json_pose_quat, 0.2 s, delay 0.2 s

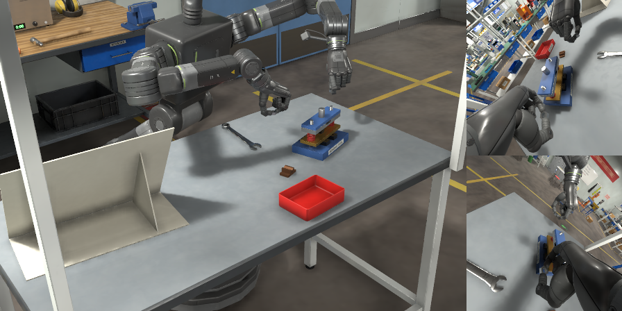R 461 -111 124, 0 0 -100, 35 94 0, 5, tips 18 33 106, 18 60 108, 6 45 63, -10 43 56, -22 42 51. L 525 143 124, 0 0 -100, -59 81 0, 5, tips 18 -33 106, 18 -60 108, 6 -45 63, -10 -43 56, -22 -41 51. Base. Camera 1408 -1533 909, -54 69 -47, 80 60 -4
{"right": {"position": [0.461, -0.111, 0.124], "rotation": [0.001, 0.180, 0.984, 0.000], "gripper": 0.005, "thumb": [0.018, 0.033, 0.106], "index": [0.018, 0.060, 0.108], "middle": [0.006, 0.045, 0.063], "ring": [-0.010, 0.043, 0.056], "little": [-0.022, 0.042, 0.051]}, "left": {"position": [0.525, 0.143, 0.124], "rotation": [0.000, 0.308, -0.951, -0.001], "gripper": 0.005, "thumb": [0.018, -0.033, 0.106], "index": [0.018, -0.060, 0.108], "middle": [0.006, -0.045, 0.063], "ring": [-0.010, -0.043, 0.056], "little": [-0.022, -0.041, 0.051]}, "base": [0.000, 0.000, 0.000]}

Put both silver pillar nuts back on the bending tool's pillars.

{"right": {"position": [0.461, -0.070, 0.143], "rotation": [0.001, -0.126, 0.992, 0.000], "gripper": 0.000, "thumb": [0.019, 0.042, 0.102], "index": [0.020, 0.050, 0.102], "little": [-0.021, 0.041, 0.052]}, "left": {"position": [0.540, 0.108, 0.148], "rotation": [0.000, 0.601, -0.799, -0.003], "gripper": 0.000, "thumb": [0.019, -0.041, 0.103], "index": [0.020, -0.050, 0.103], "middle": [0.006, -0.044, 0.063], "little": [-0.021, -0.041, 0.051]}}
